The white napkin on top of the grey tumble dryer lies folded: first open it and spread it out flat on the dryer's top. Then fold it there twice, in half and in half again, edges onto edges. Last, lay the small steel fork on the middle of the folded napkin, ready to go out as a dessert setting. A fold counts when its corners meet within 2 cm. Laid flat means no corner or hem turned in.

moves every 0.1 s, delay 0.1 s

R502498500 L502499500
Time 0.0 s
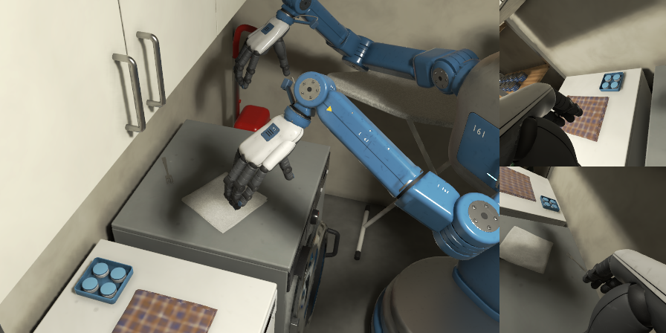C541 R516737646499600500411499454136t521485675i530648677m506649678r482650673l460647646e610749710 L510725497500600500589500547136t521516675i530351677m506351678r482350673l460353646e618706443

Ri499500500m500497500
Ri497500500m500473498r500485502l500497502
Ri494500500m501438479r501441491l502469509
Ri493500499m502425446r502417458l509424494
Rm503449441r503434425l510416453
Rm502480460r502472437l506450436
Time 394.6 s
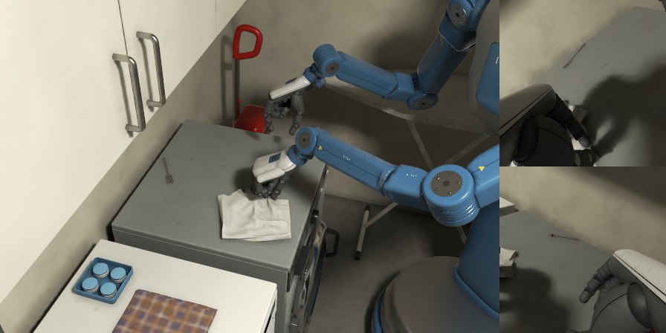C541 R529773621493597476402498522030t521530677i522602678m509562606r486557594l470555585e658763666 L519799568499600500598500482000t521447677i523421679m509438605r486443594l470445585e621717477

Lt500495500i501507499
Lt500494499i501506498
L501502499t500494499
Lt501494498i501507498r500500499
Lt502484494i503518494m500501496r500500496l500499497
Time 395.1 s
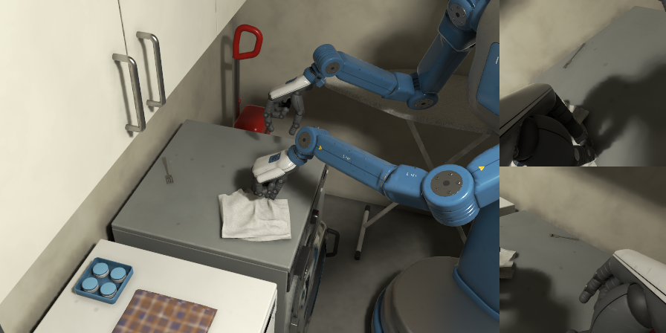C541 R529773621492597476402498522030t521530677i522602678m509562606r486557594l470555585e658763666 L519799568500600500598500482000t521442677i523426678m509438605r486443594l470445585e621717477

Lt503474489i505528488m500501495l500500496
Lt504471488i506529487m500500495r500500496l501500496
Li505529487m500500495r500500496l501499496
Lm500500496r500500496
Lm500500496r500499496l500499497
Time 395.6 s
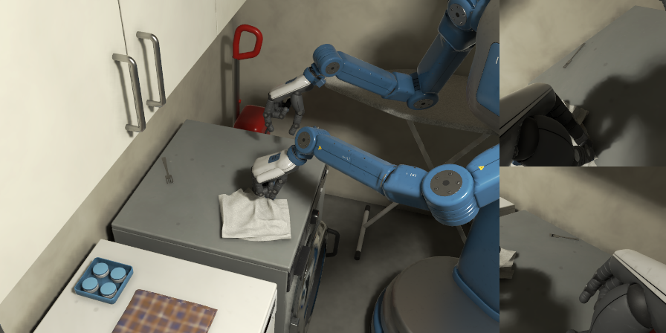C541 R529773621493597476402498522030t521530677i522602678m509562606r486557594l470555585e658763666 L519799568500600500598500482000t520442677i524428678m509438599r486443588l470444579e621717477

L502502499m500500496r500499496l500499497
Lm500500496r499499496l500499497
Lm500500496r499499496l500499497
Lm500499496l500499497
Lr500498498l500499498
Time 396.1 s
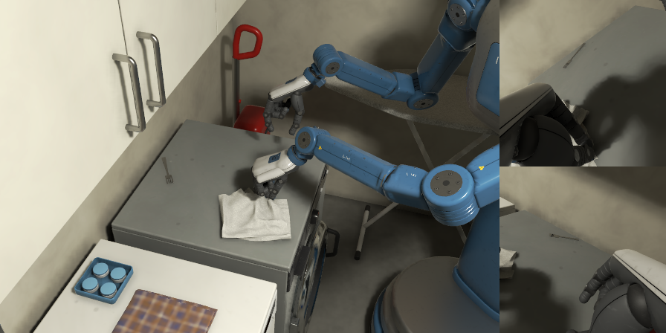C541 R529773621492597476402498522030t521530677i522602678m509562606r486557594l470555585e658763666 L519799568500600500598500482000t521442677i524428678m509438593r486442583l470442575e621717477

Lm500498498
Lr500498499
hold
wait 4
L501493498
L501487497
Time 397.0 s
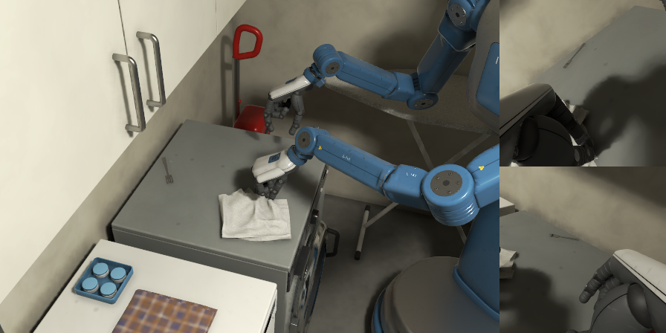C541 R529773621492597476402498522030t521530677i522602678m509562606r486557594l470555585e658763666 L519799568500600499598500482000t521442677i524428678m509436589r486439580l469441572e621717477

L500484497501500500500
L501486497
L502491498
L502496499
Lt502488496i501510496m500501501l500500501
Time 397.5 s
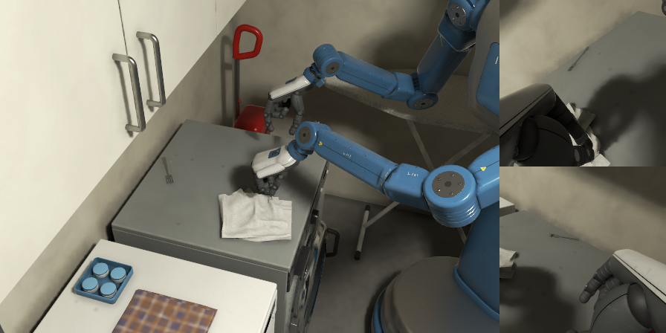C541 R529772621492597476402498522030t521530677i522602678m509562606r486557594l470555585e658763666 L519793566500600500598500482000t521442677i524428678m509436589r486439580l469441572e620715475

Lm500501504r500501502l501501502
Lt502484495i502514495m500501505r500501504l501501503
Lt503478492i504521492m500499500r499499499l501500500
Lt502487495i502513495m500499496r499499496l500499497
Lt501497499i500503499l500499497
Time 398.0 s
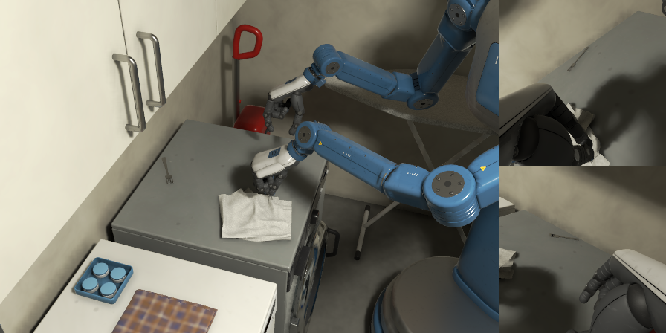C541 R529773621493597476402498522030t521530677i522602678m509562606r486557594l470555585e658763666 L519793566500600500598500482000t520441677i525426679m509437593r486440582l469442575e620715475

Lt500499499i499501500m500501501r500500501l501501501
Lt501497498i501502499m500501505r500501504l501502504
L507501502t501498499m500501506r501501505l501502505
L517504506m500501506r501501505l501501505
L520508508t501497499i500498501m500501506r500501505l501501504e503506501
